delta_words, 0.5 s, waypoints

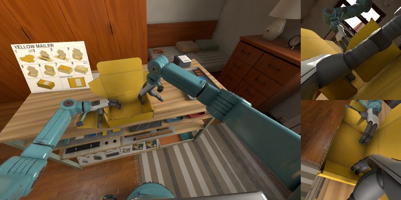R 8 443 390, 38 92 0, -91 37 17, 96, tips 16 -12 123, 21 106 124, 4 107 125. L -210 512 381, 52 82 23, -77 57 -29, 59, tips 122 0 32, 20 -72 126, 6 -75 127. Base. Head -4 48. Camera 1332, 0 74 67, 100 0 0

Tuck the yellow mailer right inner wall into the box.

R right 6 down 18 away 26 tipaway 3 ccw 17 tipleft 13t500500500i500500501m500498500 L right 2 down 19 near 4 tipnear 2 tipleft 1 close 15t500500500i500501500m500508500 B500500500
